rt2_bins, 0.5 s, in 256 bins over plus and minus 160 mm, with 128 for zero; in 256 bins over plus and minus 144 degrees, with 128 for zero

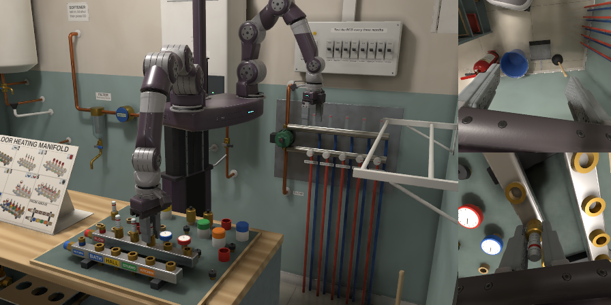R 302 -574 950, 0 0 -100, 4 -100 0, 23. L 324 257 1153, 0 0 -100, 0 100 0, 94. Base. Camera 1166 -1248 1505, -62 73 -28, 76 65 0

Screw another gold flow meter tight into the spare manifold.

0 128 128 128 128 128 128 154 128 128 128 128 128 128 0 128 128 128
